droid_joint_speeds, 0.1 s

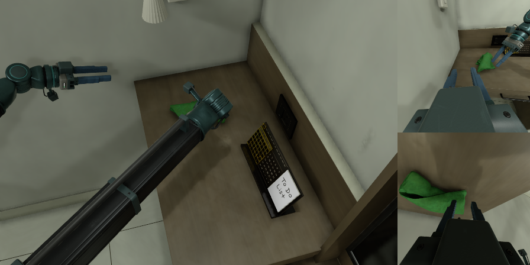R joints 8 204 204 33 -81 103, 904 -154 838, 22 52 -83, -92 39 0, 36. L joints 7 105 110 65 -45 -71, 848 109 965, 78 -55 -30, -58 -82 1, 34. Torso joints 547. Camera 310 -543 1706, 52 31 -80, 50 -86 0

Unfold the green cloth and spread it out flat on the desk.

[-0.17, 0.018, 0.018, -0.58, -0.04, 0.21, 0.55, 0.00, 0.000, 0.000, 0.00, 0.00, 0.00, 0.58, 0.000]
